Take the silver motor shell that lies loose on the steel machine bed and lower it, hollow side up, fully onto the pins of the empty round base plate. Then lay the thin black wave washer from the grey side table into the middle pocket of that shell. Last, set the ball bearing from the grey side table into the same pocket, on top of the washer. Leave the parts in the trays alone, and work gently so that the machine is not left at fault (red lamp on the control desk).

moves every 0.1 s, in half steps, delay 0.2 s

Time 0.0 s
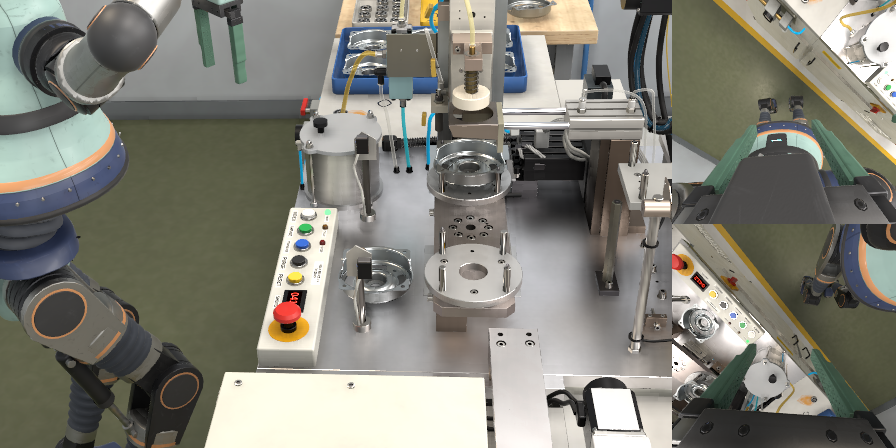C533 R446654607500600500437500578080e425610541 L409633671500600500563500422080e364598721

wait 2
R502500500500504500500
R506502499502510498500
R512504498502518498500
R517506497502526498500
R521508495503532496500
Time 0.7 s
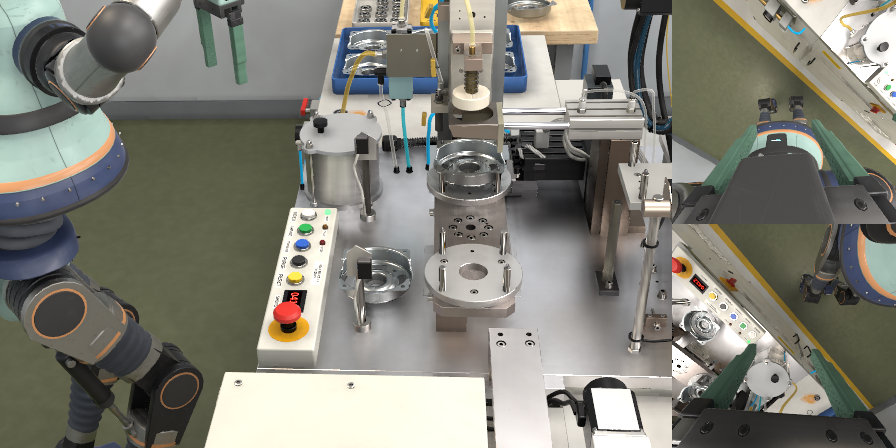C533 R447654607501600501443499582080e424610541 L409633671500600500563500422080e364598721

R525508494505538495500e499512492
R530510493507544495500
R536512492507550495500
R538514488507556495500e495510493
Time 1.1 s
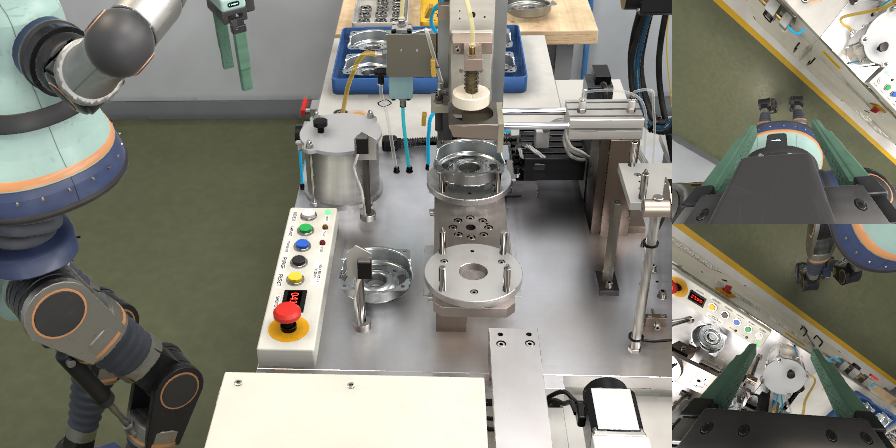C533 R453656606504600504468497595080e424612540 L409633671500600500563500422080e364598721

R541516487509562495500e498516489
R543520483511566496500e497516491
R546522481511570496500e496516489
R548522480511574496500e496516489
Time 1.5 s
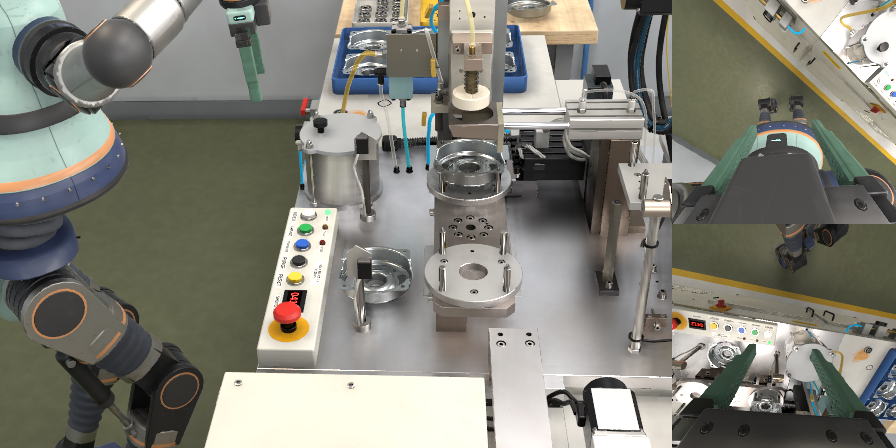C533 R462659603510599508513491599080e423615537 L409633671500600500563500422080e364598721

R549524476513576496500e494516489
R549528472515580496500e494518489
R550530470515582496500e496518489
R550532468515582496500e498522489
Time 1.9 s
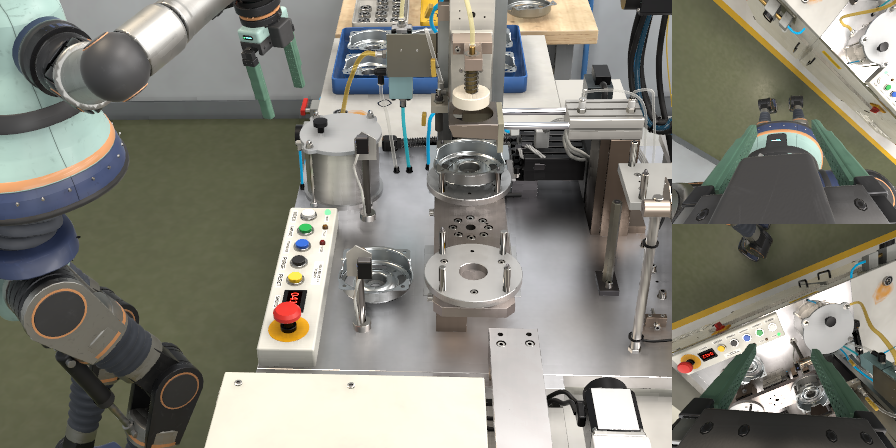C533 R472665598517598510565482574080e422618535 L409633671500600500563500422080e364598721

R548534466517582497500e495520491
R546536465517582497500e497520491
R543538463517582497500e497520491
R541540464517580497500e499522492
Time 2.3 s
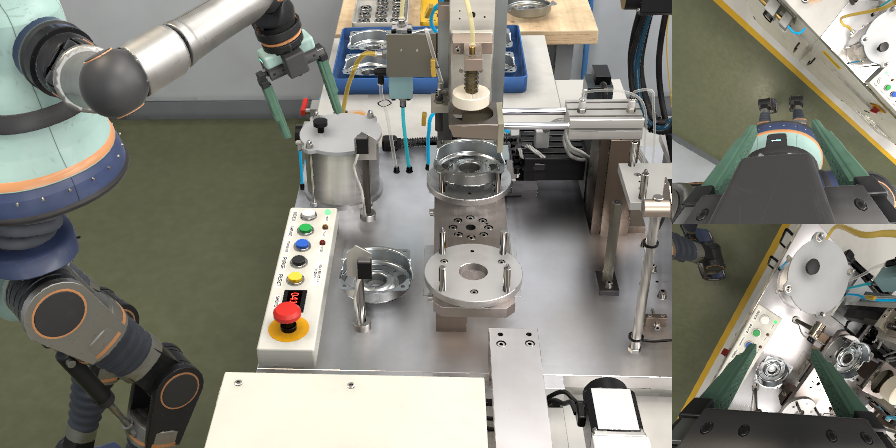C533 R483672591524597509595474520080e421623533 L409633671500600500563500422080e364598721

R539540462519580495500e497524491
R537542464519578495500e495520491
R532542465519572495500e497518493
R528542468517568495500e499520494
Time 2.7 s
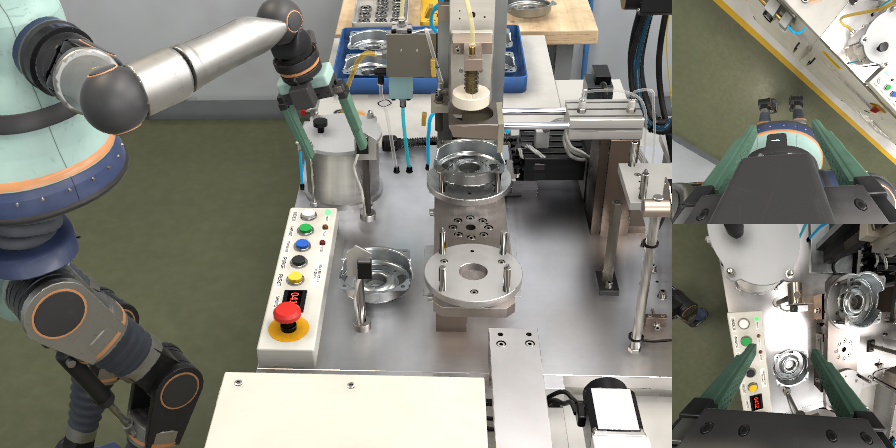C533 R492682583531595506588474460080e421628531 L409633671500600500563500422080e364598721

R526542468517568495500e499520494
R523540469517564495500e501518496
R521538473517558495500e499518496
R518536475517554495500e499518496
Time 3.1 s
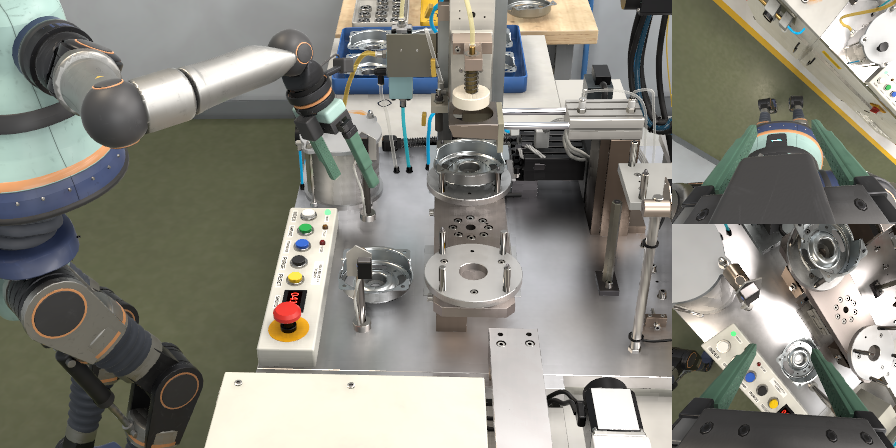C533 R498691577536593502556480420080e421632530 L409633671500600500563500422080e364598721

R516534476515550494500e499516496
R514532480513544494500e502516498
R511530484513538494500e500514498
R508526487511534496500e500510498
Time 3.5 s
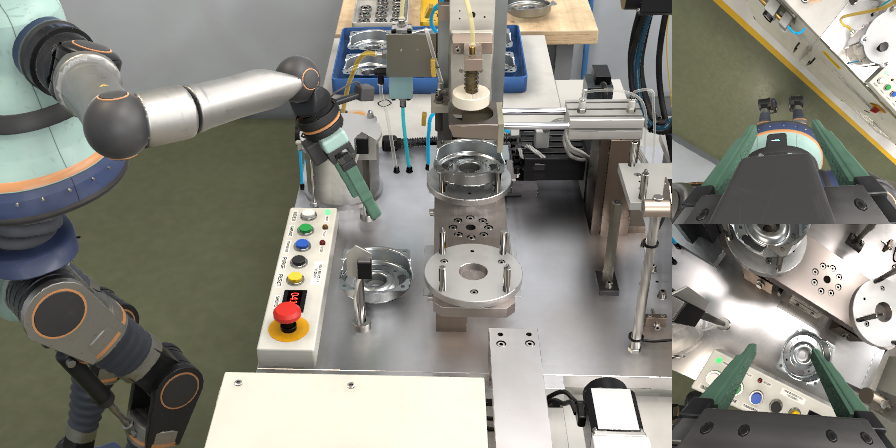C533 R501698572539592499522489403080e421636529 L409633671500600500563500422080e364598721

R506522487511530496500e502510500
R506520489509526497500
R504514490507520497500
R503512494505514497500
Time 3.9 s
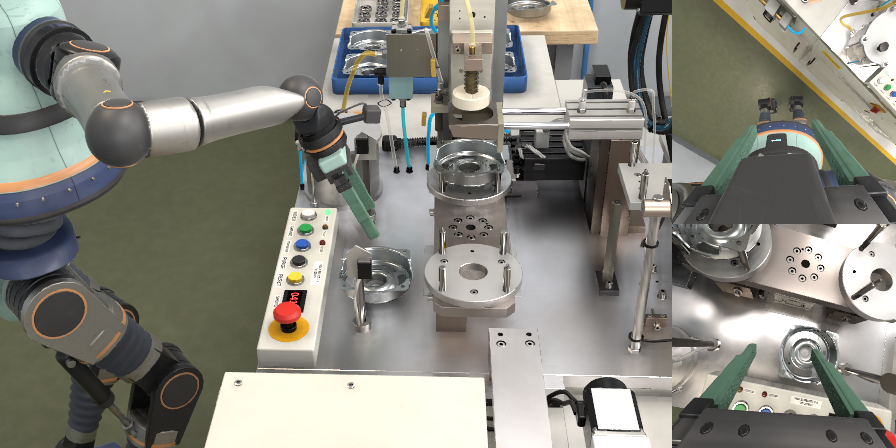C533 R503703569541591497498497400080e421638529 L409633671500600500563500422080e364598721

R501508496504510499500
R500506498502506500500
hold
R500500500
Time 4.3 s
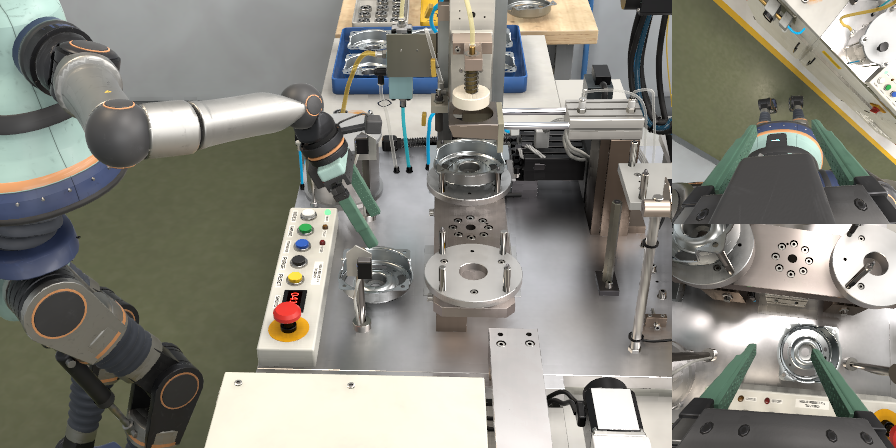C533 R503705568542591496490500401080e421638529 L409633671500600500563500422080e364598721

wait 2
R502506500500500500460
R504512503500500500460
R503520505500500500460
R505526505500500500460
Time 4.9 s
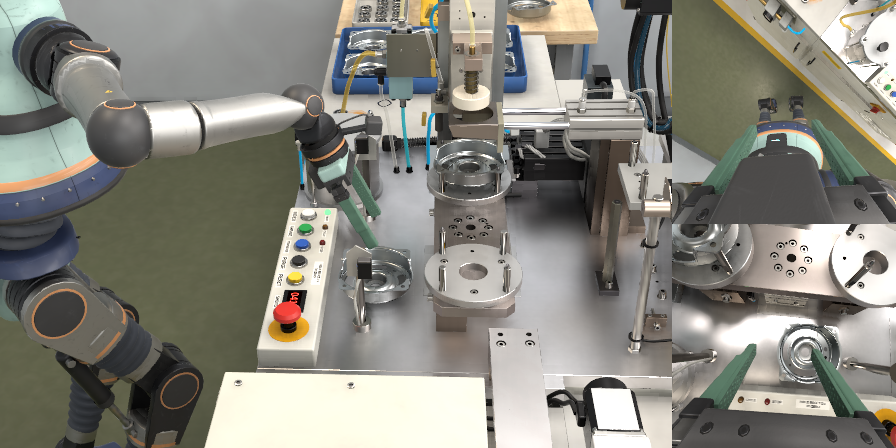C533 R504706568542591496490500401074e422638529 L409633671500600500563500422080e364598721

R505532505500500500463
R504536503
R502534500
R498528500
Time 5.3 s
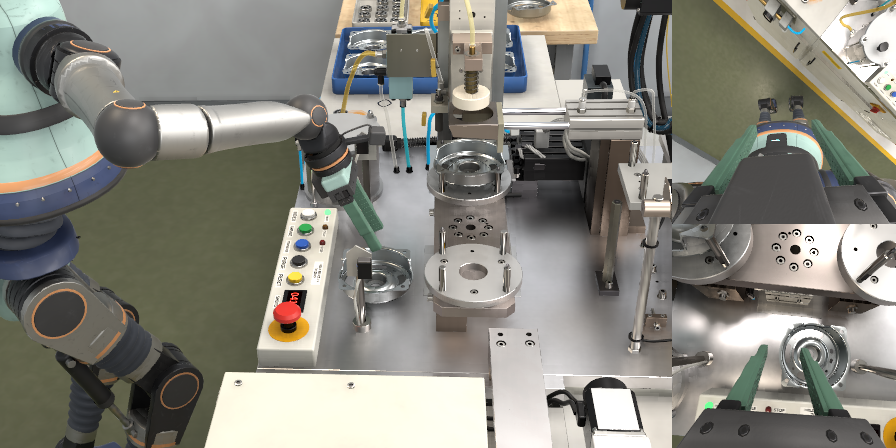C533 R505712569542591496490500401038e425639531 L409633671500600500563500422080e364598721

R500520500
R500514500
R500510502
R500506500
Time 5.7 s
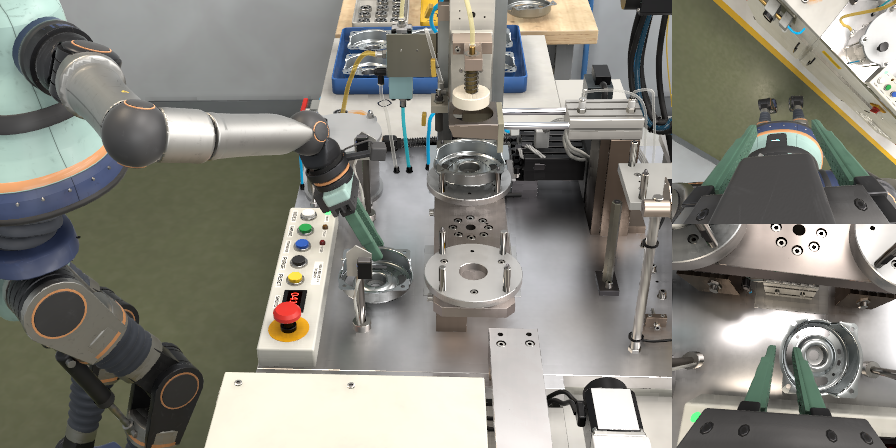C533 R505718569542591496490500401023e426639531 L409633671500600500563500422080e364598721

hold
hold
R500500500500500500476
hold
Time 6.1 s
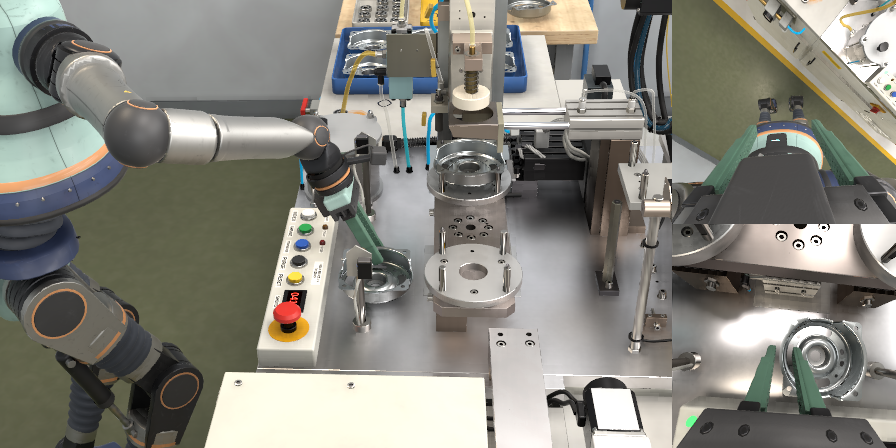C533 R505719569542591496490500401023e426639531 L409633671500600500563500422080e364598721

hold
hold
hold
hold
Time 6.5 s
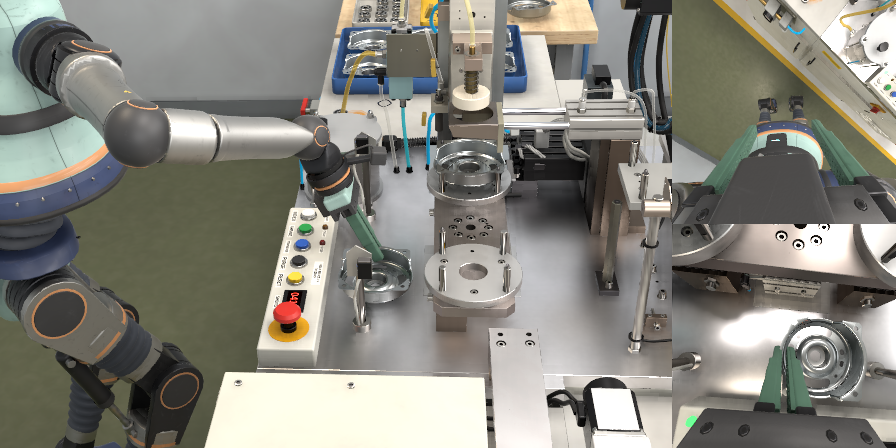C533 R505719569542591496490500401004e426639531 L409633671500600500563500422080e364598721

hold
hold
R500496500e496506497
R500488502
R500474500
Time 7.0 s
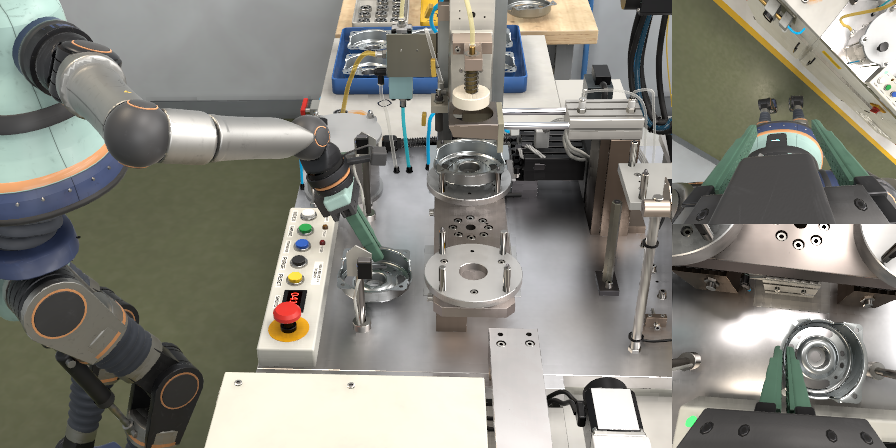C533 R505719569542591496490500401004e426640531 L409633671500600500563500422080e364598721

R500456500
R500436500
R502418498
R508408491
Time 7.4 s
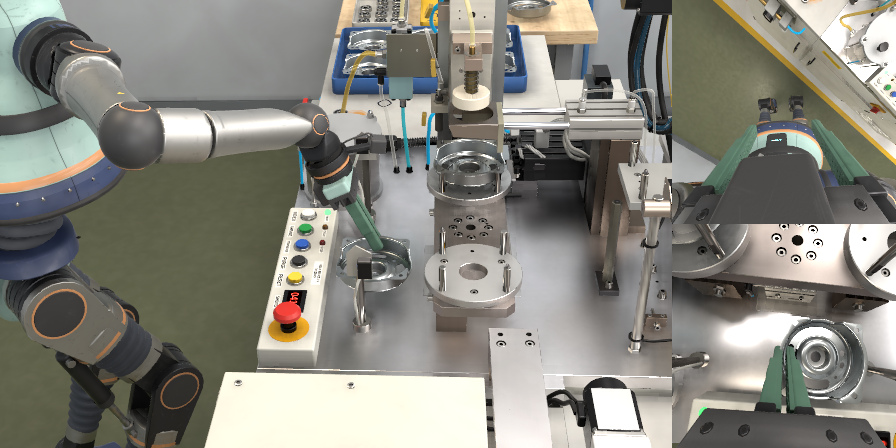C533 R505710569542591496490500401004e424639530 L409633671500600500563500422080e364598721

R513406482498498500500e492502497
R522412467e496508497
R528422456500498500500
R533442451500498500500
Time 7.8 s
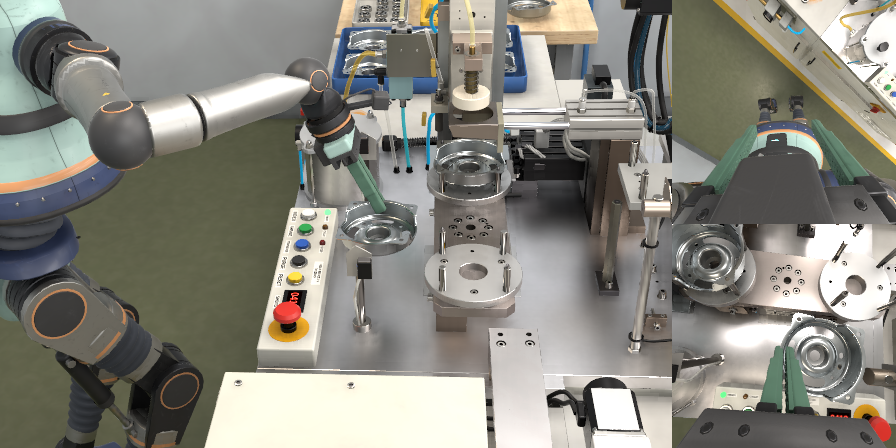C533 R507690565542591496491500400000e422639529 L409633671500600500563500422080e364598721

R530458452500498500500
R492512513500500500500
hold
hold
